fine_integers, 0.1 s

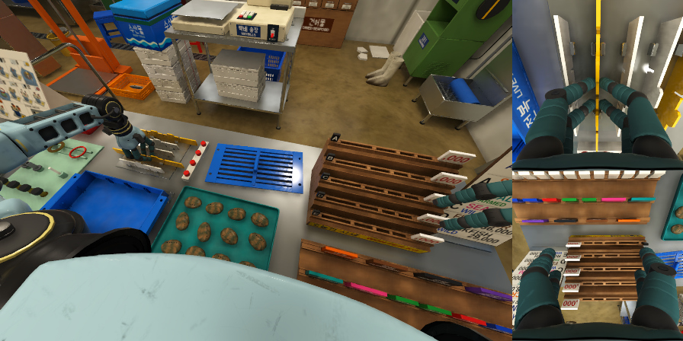R 283 -312 312, 0 0 -100, 0 100 0, 112, tips 19 -66 131, 19 66 131, -19 66 131, -19 -66 131. L 411 538 38, 0 0 -100, 100 0 0, 2, tips 19 9 131, 19 -9 131, -19 -9 131, -19 9 131. Base. Camera 125 18 569, 52 14 -84, 25 -97 0
28335,-31194,31250,-3,-31396,19,11170,1858,-6588,13114,1857,6574,13119,-1857,6572,13120,-1857,-6572,13121,41117,53808,3804,-22215,-22180,-3,176,1858,866,13142,1857,-930,13133,-1857,-930,13134,-1857,902,13121,0,0,0

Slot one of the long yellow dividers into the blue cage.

28342,-31183,31250,-2,-31407,13,11170,1857,-6583,13117,1857,6567,13123,-1857,6567,13123,-1857,-6567,13123,41125,53812,4054,-22218,-22185,0,0,1858,674,13043,1857,-514,13112,-1857,-619,13108,-1857,501,13105,11,-12,-1
